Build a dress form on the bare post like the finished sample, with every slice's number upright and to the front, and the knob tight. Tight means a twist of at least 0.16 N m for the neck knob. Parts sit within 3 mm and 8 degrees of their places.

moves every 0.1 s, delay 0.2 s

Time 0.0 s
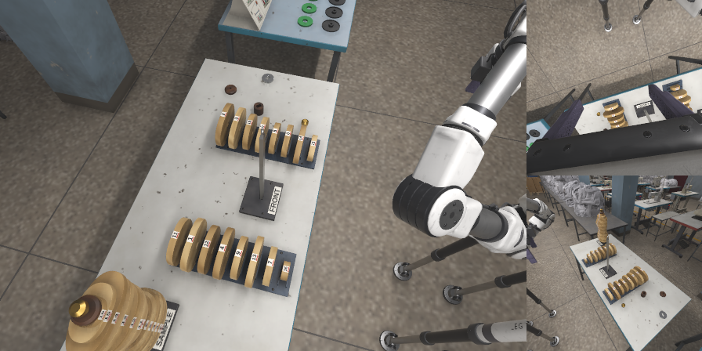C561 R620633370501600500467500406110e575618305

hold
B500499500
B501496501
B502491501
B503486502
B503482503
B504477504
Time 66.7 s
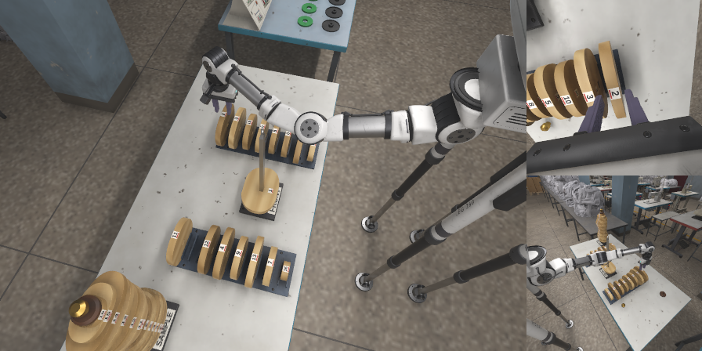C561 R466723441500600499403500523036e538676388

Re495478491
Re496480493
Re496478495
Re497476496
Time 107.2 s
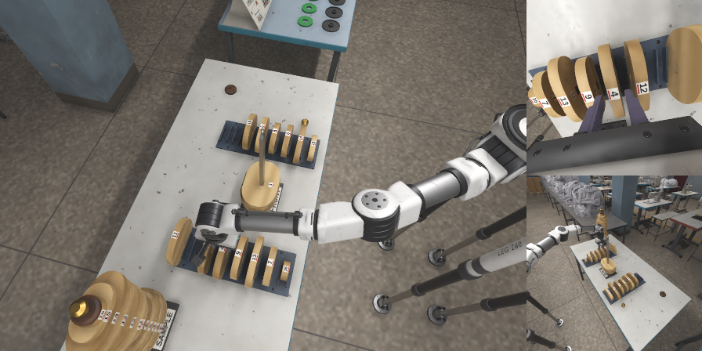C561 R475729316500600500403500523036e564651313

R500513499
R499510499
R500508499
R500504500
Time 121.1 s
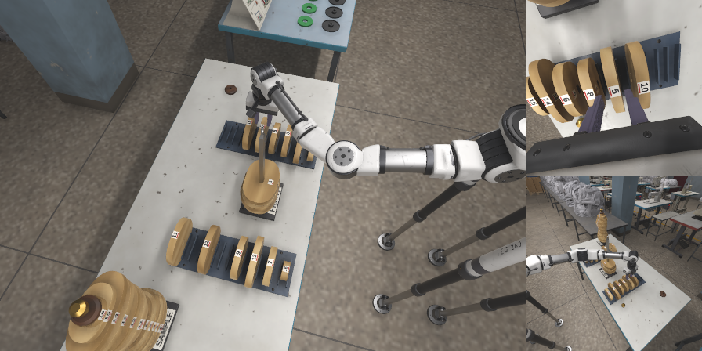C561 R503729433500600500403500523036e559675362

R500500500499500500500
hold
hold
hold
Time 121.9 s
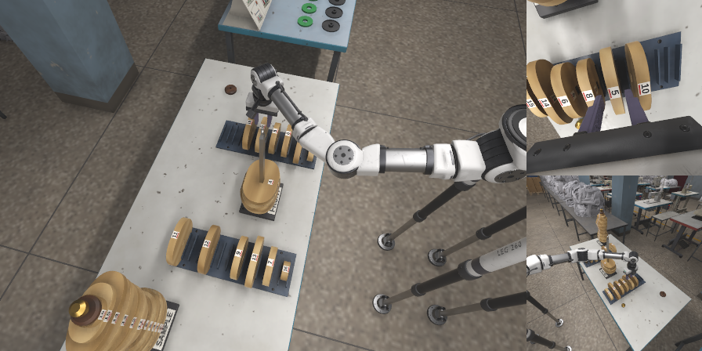C561 R503730433500600499403500523036e558675362

Re495474498
R500500500e496474499
Re497475501
Re498473502
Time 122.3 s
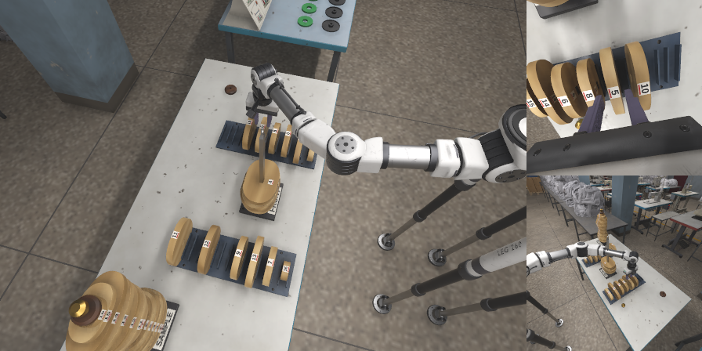C561 R503730433500600499403500523036e556665360

Re499481502
hold
hold
R500500500
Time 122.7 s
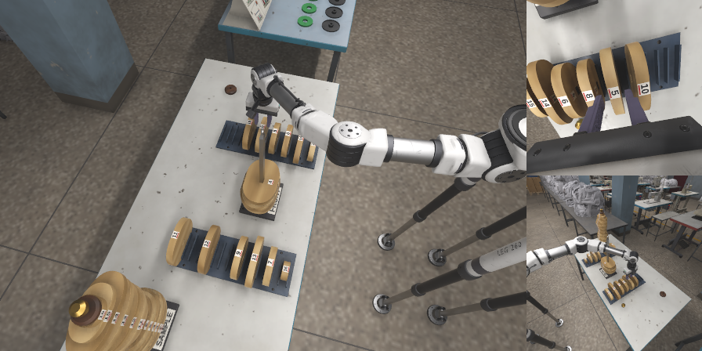C561 R503730433500600499403500523036e555655361

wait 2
R500503500
R499506499
R499510499
R499512498
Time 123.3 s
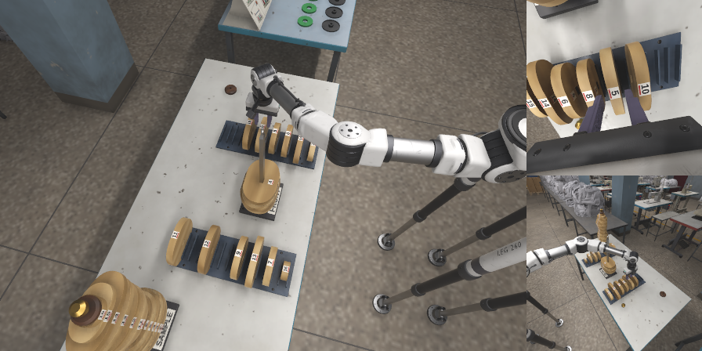C561 R503730433500600499403500523036e555655361

R499513499
R499512498e500504502
R500510499e500503502
R500508499e501502499
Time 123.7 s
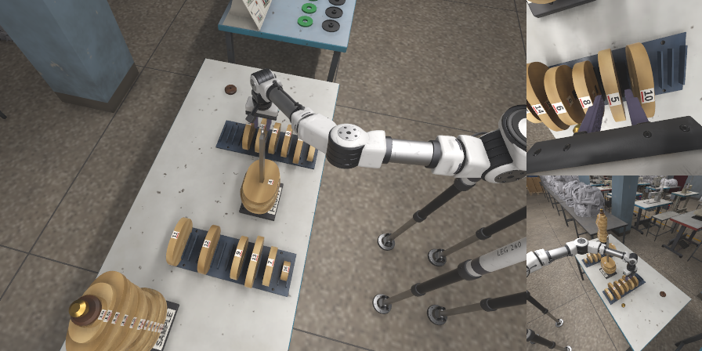C561 R502735432500600499403500523036e556658361

hold
hold
R500500500
R500500500500500500464
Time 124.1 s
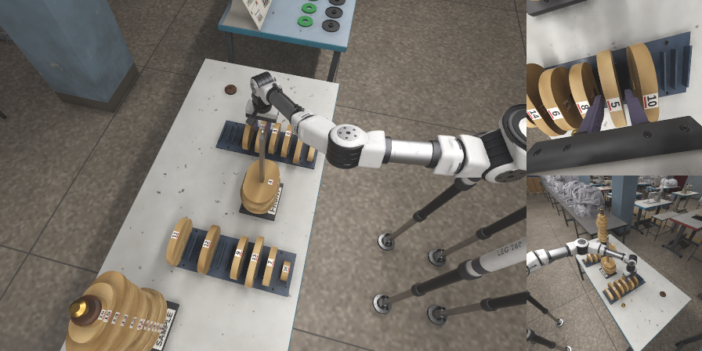C561 R502738432500600499403500523036e556659362

hold
hold
hold
hold
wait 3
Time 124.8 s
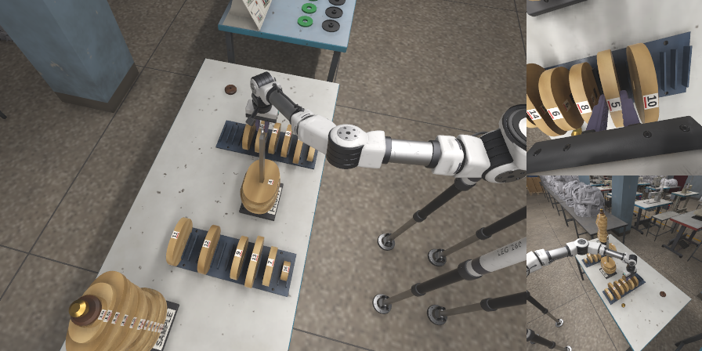C561 R502738432500600500403500523021e556659362

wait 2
R500496500
R500490500
R499479501
R499471501
R499464500e499479496
R500461500
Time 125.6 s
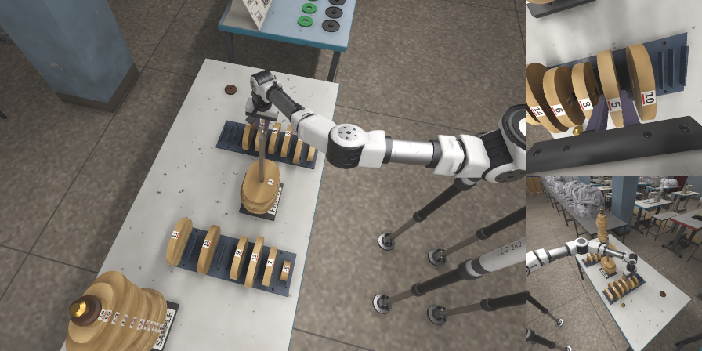C561 R502735432500600499403500523021e555657361

R500459500
R501459500
R501460498501500503500e500477490
R502461497503501506500e501474480
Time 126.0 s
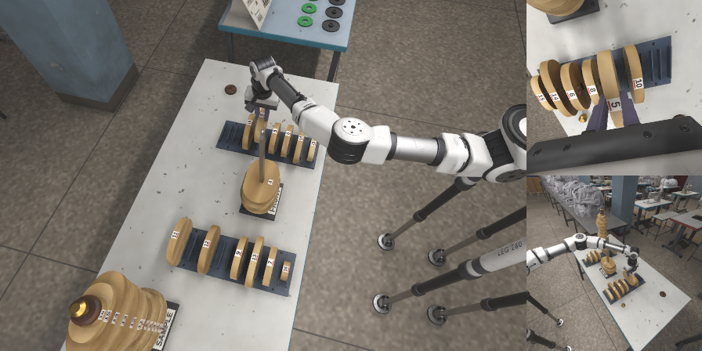C561 R502719432499600500403499523021e555649360

R504465496504502511500
R505468495505503514500
R507473495506504517500
R507475494506504517500
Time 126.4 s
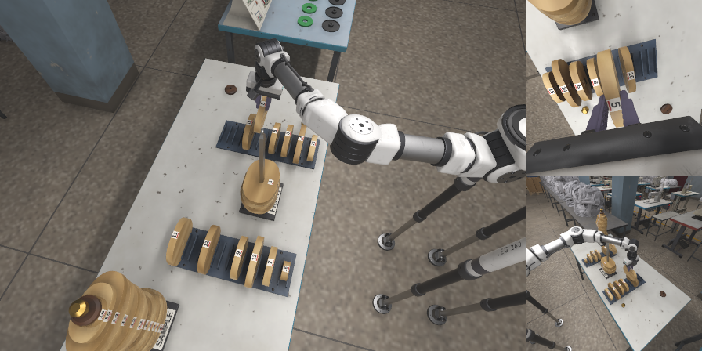C561 R502705431494600502403493524021e556640353

R508476494506504517500e508478467
R508476494506503517500e509478470
R509477493506503517500e510481470
R508476493506504517500e511483472
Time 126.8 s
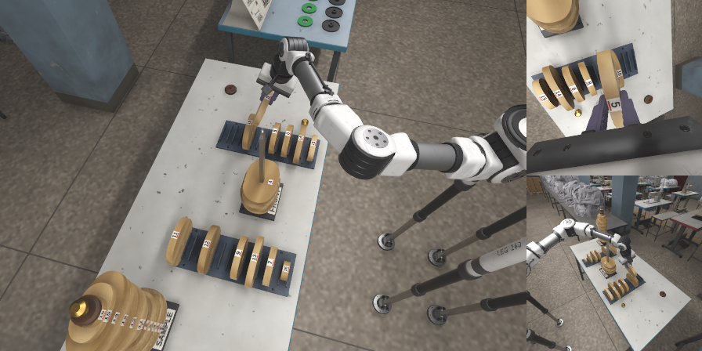C561 R505693429468594511410466527021e558631339

R506475491507504517500
R506475490507503517500e510494471
R506475487507502517500e508506469
R505474485507502518500
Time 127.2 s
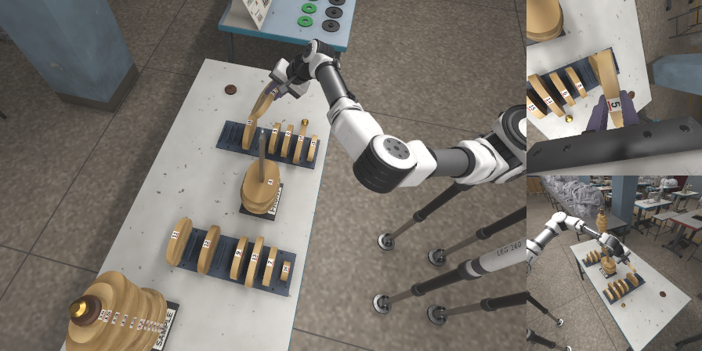C561 R509683426447582521423443528021e563624327

R504474482507502518500
R505473481507502518500
R505472479507501517500
R505472477507501517500
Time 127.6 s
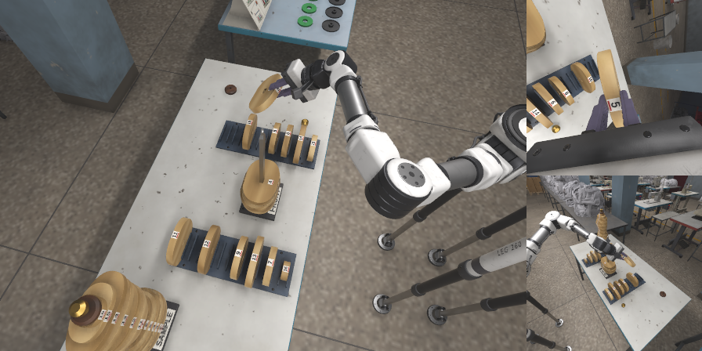C561 R511673421429564529440423523021e567625314

R504472473507500517500e520506466
R504471471508500518500e522509465
R503471469508500518500
R503471468508500517500
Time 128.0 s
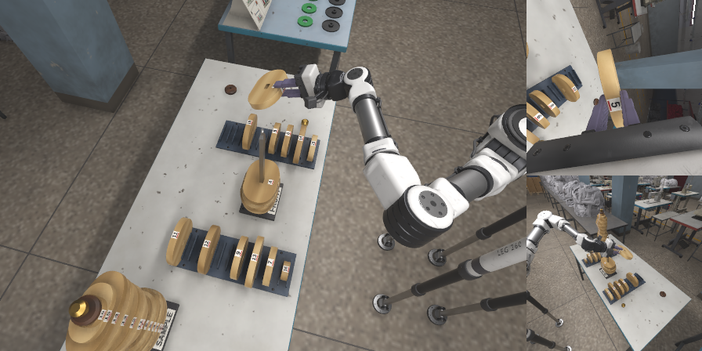C561 R513661411417543536461410516021e575627301

R502473465507499516500
R500476462507497515500
R498484462505496513500e526522473
R496492464504495510500e523519479
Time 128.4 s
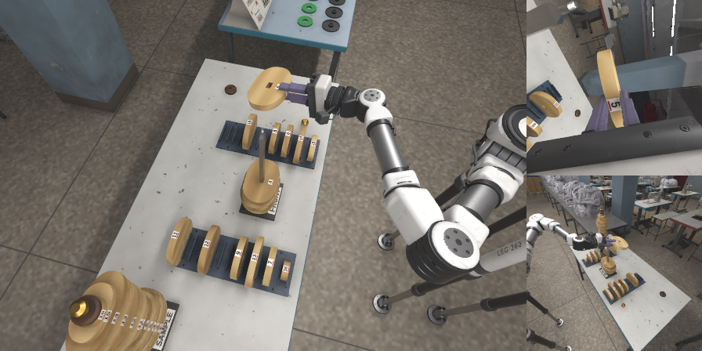C561 R515651400410521538481402508021e585633287

R494499465502494506500
R492504465502493503500
R492508466501493502500
R492509469501493502500
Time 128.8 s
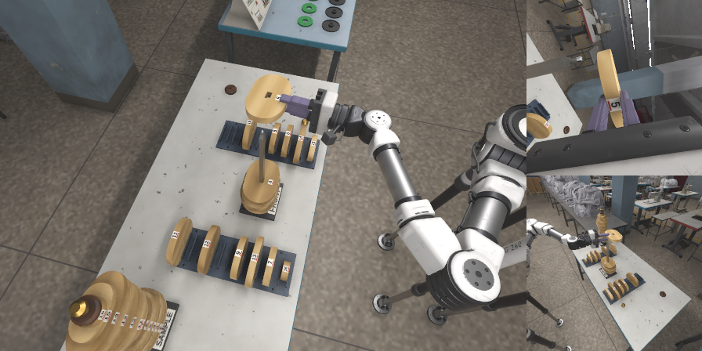C561 R514646383406503533497400501021e595641277

R494507476500495502500
R496504484500496501500
R499501492
R500500497
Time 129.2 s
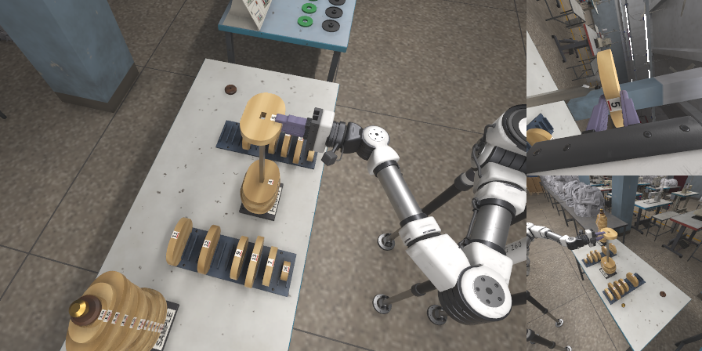C561 R511649371403500524500400499021e602647273

hold
hold
R500504500
R500508499e501504499
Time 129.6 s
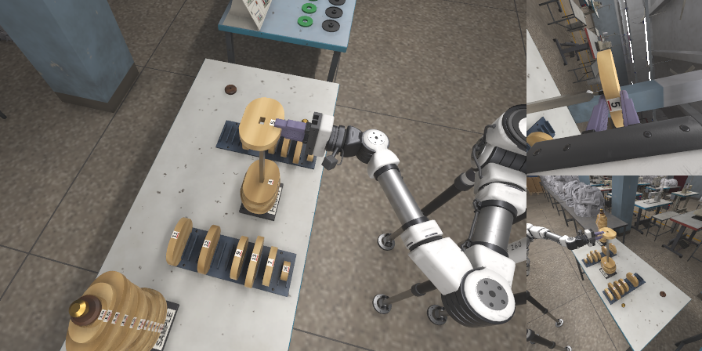C561 R511649369403500522500400500021e603648272

R501512499
R501513500
R501515500
R500515500
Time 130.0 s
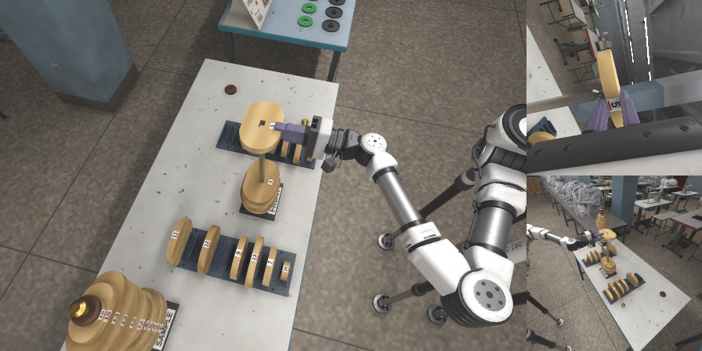C561 R511653369403500522500400499021e603649272

R500514500
R500514500
R500515500
R500518500
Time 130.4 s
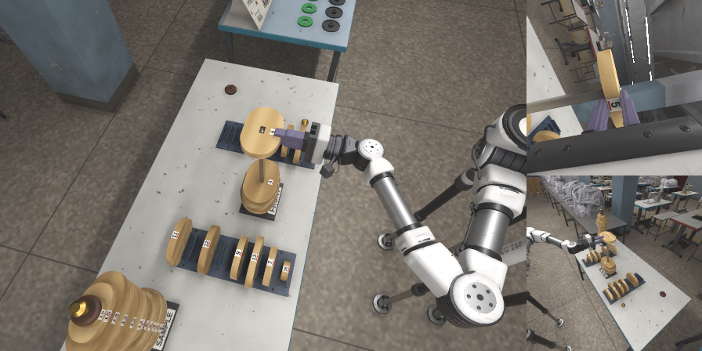C561 R511659369403500522500400500021e603655272

R499526500e502519500
R499536500e503525501
R499542500
R500545500
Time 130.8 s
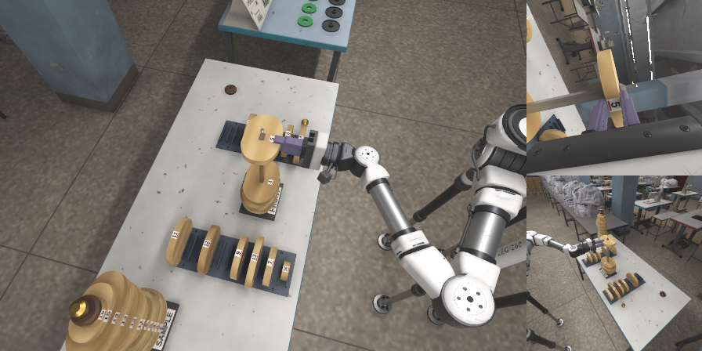C561 R511666369403500522500400500021e604661272

R501547501
R501547501
R501547501e508529506
R501546500500501500500
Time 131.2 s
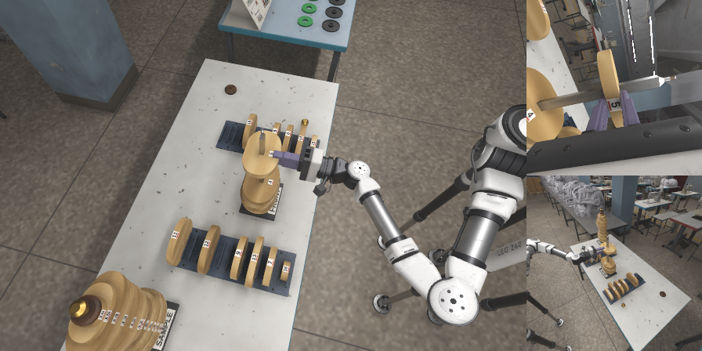C561 R511686369402500522500400500021e606675274

R501544500
R500541501
R500533501
R500525500
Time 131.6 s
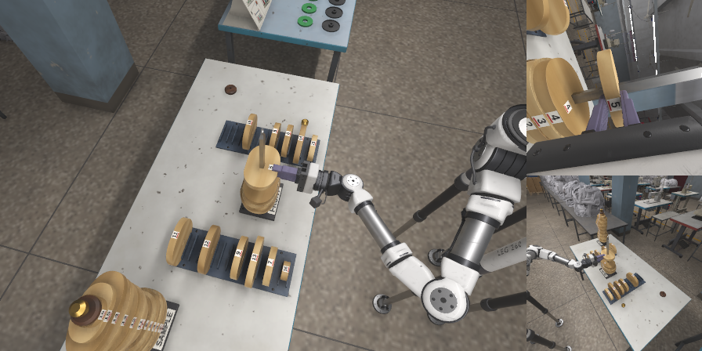C561 R511702369403500523500400500021e610686276

R500518500
R499512500
R499506500
R500502500
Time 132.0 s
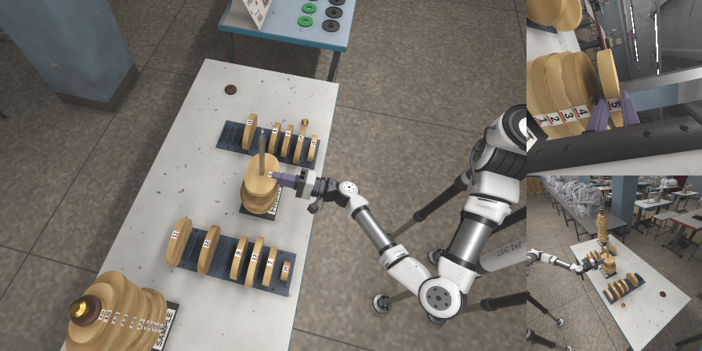C561 R511714369403500523500400500021e612693279

hold
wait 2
R500499500500500500514
R500499500500500500504
hold
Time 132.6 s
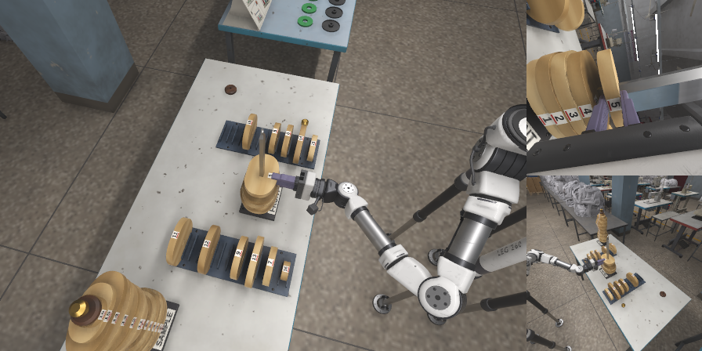C561 R511715369403500523500400500021e613694279

hold
hold
hold
hold
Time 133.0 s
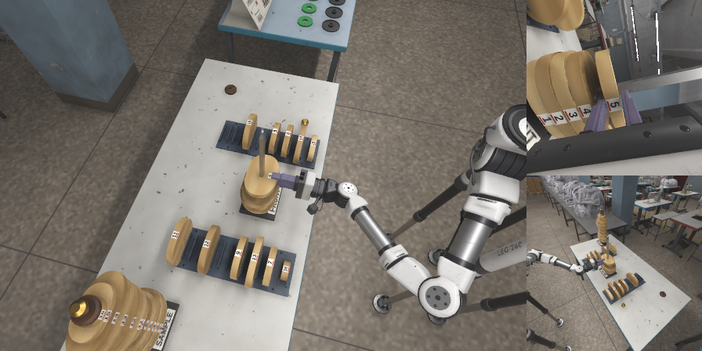C561 R511715369403500523500400500025e613694279

hold
R503500499
R507499498
R510499498
R511499498
R512499497
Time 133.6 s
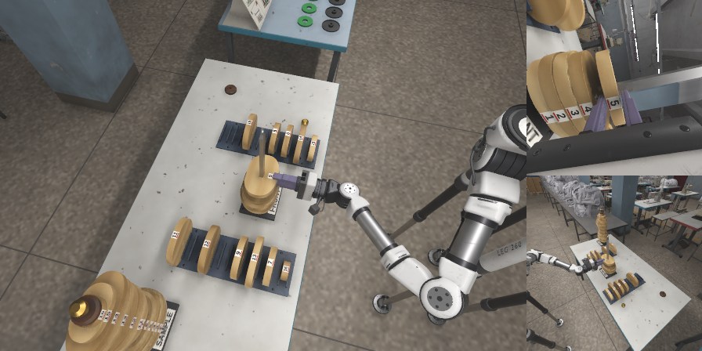C561 R512715368403500523500400500025e614694279

R512499496
R512499497e507496495
R511500498500500500511
R511500505499501497500
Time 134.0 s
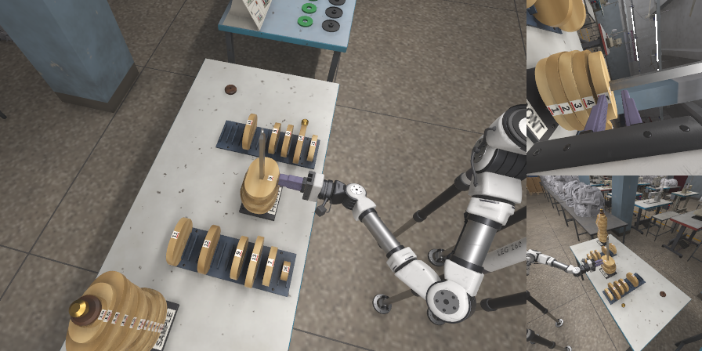C561 R517715367403500523500400500025e617693277

R511501513498502495500
R511502524496503491500
R512504533495503488500
R514503541494504485500
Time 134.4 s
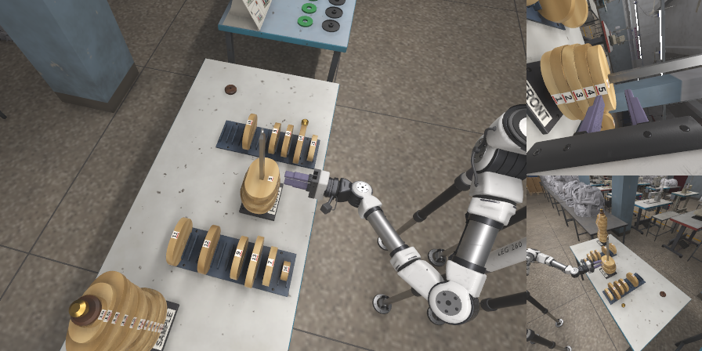C561 R522715370403505525495400501036e617691276

R515504544494505483500
R516503545494505482500e451487525
R516503545494505482500
R515503544493504482500
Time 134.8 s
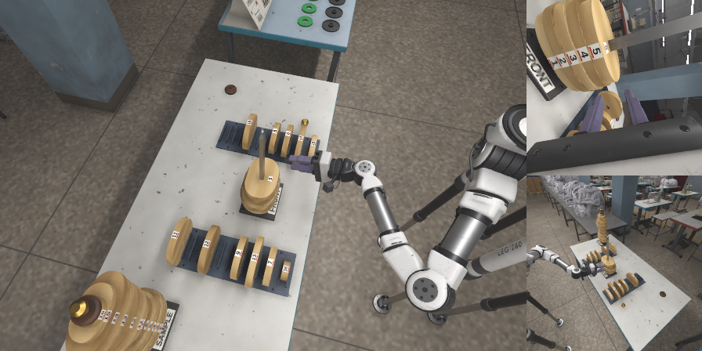C561 R527716387408527529475404510036e603688281

R513504542493503482500
R511504539494503482500
R509504535494502482500
R507504530494501481500
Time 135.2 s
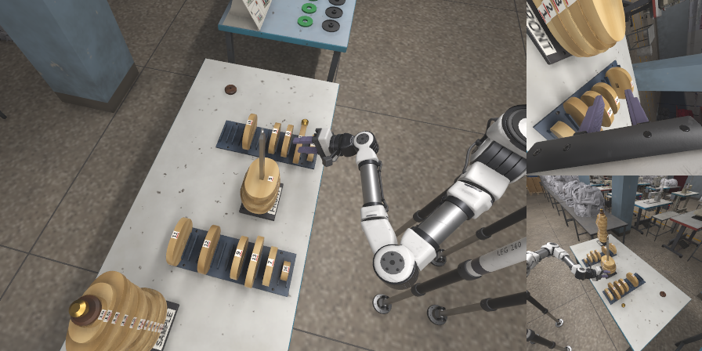C561 R532718404420551530452414520036e584684294

R505504527494500481500
R502504523494500482500
R500503519494499482500
R498504515493498482500
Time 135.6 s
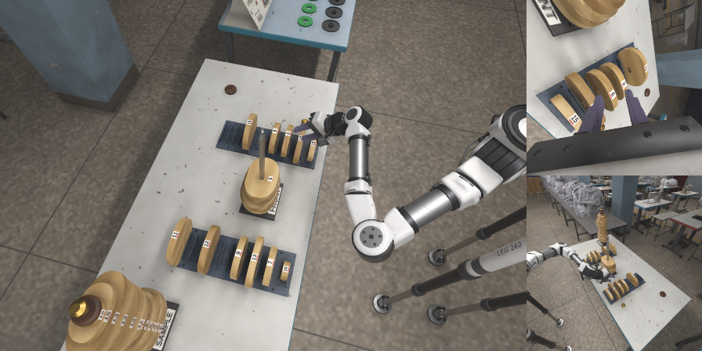C561 R534720416436572526432431526036e572682308

R496504513493497482500e485490528
R494504510494496482500
R493504508494495482500
R493504507494495482500
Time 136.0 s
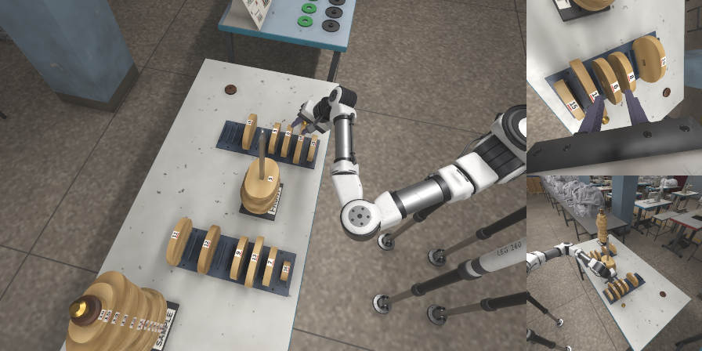C561 R533721422456588517417453529036e565679321

R492504507493496483500
R492505506494496485500
R493505506495497486500
R494506504496497488500
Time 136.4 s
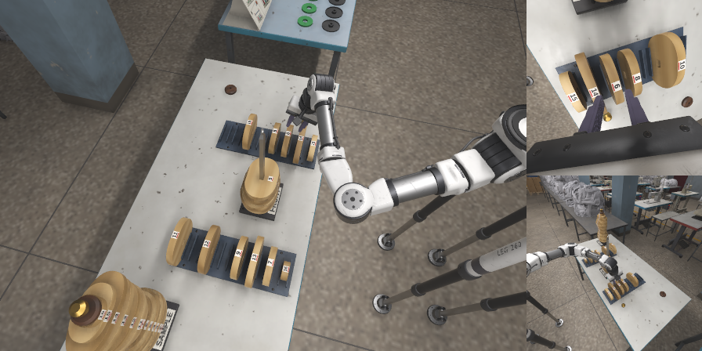C561 R530723425478597507406477527036e561677331

R495506504497498490500
R496512502497498492500
R496516502498499494500
R496517501498499496500e500502507
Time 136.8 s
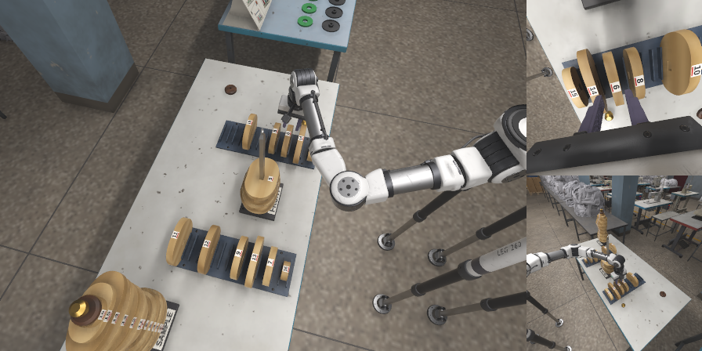C561 R528725427495600502403494524036e559677339

R497513501
R498507500
R499503500500500500500
R500500500
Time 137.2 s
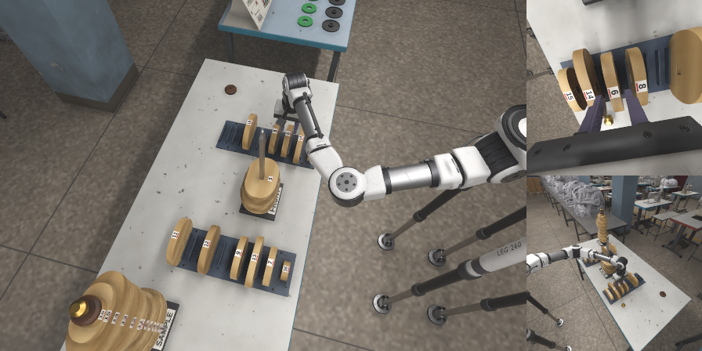C561 R527731427500600500403500523036e559678343

hold
hold
R500503500
R500506500
R500510499
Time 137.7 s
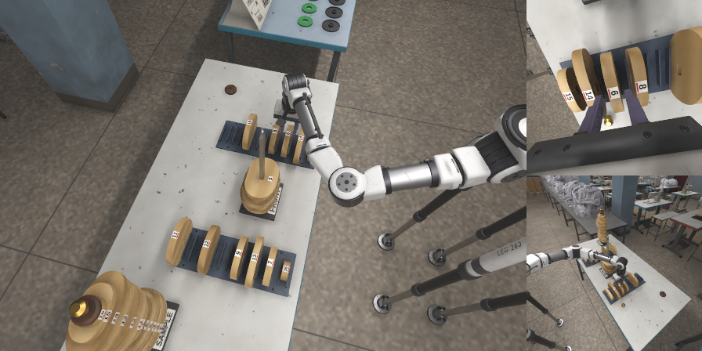C561 R527732427500600500403500523036e559678343

R500512499
R500513499
R500513499
R500511499
